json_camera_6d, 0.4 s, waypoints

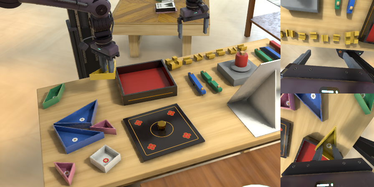R -128 -91 1251, 7 80 60, -73 -37 57, 31. L 237 -272 1432, 7 80 60, -95 23 -20, 110. Base. Camera 1557, -7 -80 -60
{"right": {"position": [-0.128, -0.091, 1.251], "rotation": [-0.682, 0.476, -0.556, -0.729, -0.373, 0.574], "gripper": 0.031}, "left": {"position": [0.237, -0.272, 1.432], "rotation": [0.295, 0.558, -0.776, -0.953, 0.227, -0.199], "gripper": 0.110}, "base": [0.000, 0.000, 0.000]}

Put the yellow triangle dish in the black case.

{"right": {"position": [-0.094, -0.083, 1.237], "rotation": [-0.957, 0.222, -0.188, -0.283, -0.560, 0.779], "gripper": 0.036}, "left": {"position": [0.237, -0.272, 1.432], "rotation": [0.295, 0.557, -0.776, -0.953, 0.228, -0.198], "gripper": 0.110}, "base": [0.000, 0.000, 0.000]}
